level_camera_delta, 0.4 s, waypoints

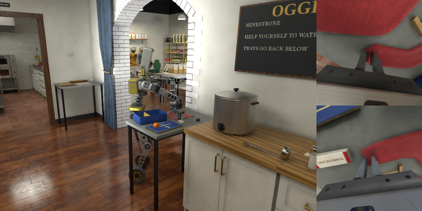R 216 728 2225, 4 99 13, -56 -9 82, 14. L 179 728 2487, 6 99 -12, -40 -9 -91, 18. Base. Camera 743, 0 25 97, 100 0 0

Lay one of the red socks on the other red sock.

R495500508500500500486 L495500488500500500485 B500500500
